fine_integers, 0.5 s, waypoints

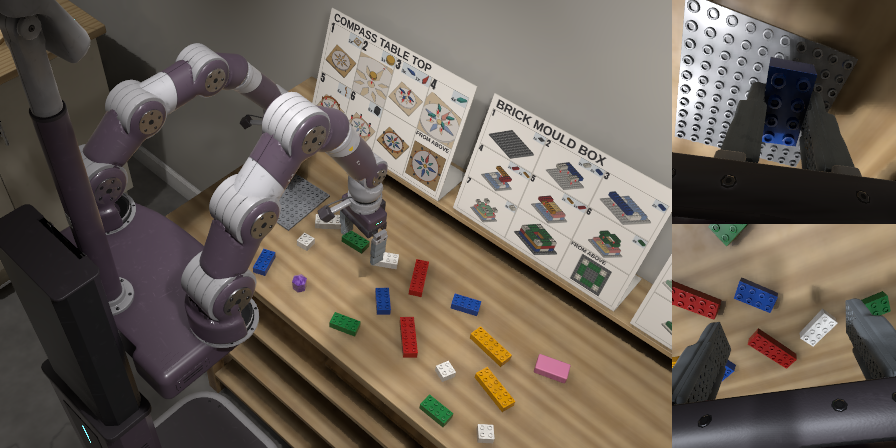R 424 -213 193, 0 0 -100, 18 98 0, 94. L 543 169 69, 0 0 -100, 98 21 0, 31. Base. Camera -405 -883 1448, 49 44 -75, 69 -73 2
42379,-21299,19282,2831,31256,31,9400,54253,16888,6889,-19667,-24459,-14,3050,0,0,0

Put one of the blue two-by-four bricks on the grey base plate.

42361,-21279,19287,2833,31266,33,9400,57508,16371,4700,-21530,-22881,-78,2057,2,19,7
